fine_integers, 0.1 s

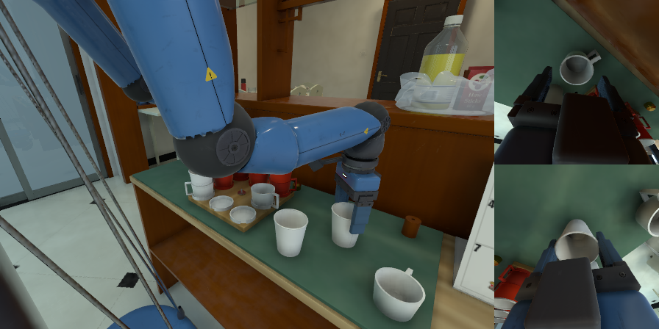R 470 -324 78, 0 0 -100, -71 -71 0, 73. L 594 213 91, 0 0 -100, 44 -90 0, 90. Base. Camera -3 -444 393, 68 63 -38, 67 -74 -2
47015,-32363,7844,-29018,12024,8,7261,59414,21293,9068,30562,7065,1,9007,0,0,0

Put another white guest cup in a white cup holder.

47016,-32364,7854,-29016,12024,-5,5860,59412,21300,9071,30561,7065,2,9007,-4,8,2
